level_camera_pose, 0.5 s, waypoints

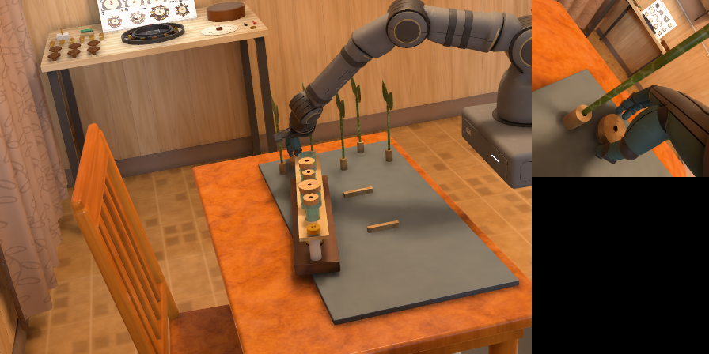R -9 811 1778, 4 100 8, -28 -7 96, 51, tips 13 7 105, 18 72 106, 3 71 105. Base. Camera 845, -5 43 90, 99 11 0
R498703695504600508472493596051t500500500i500500500m500500500 B500500500

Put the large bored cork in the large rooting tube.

R498703695504600508472493596045t500502500i500496500m500495500
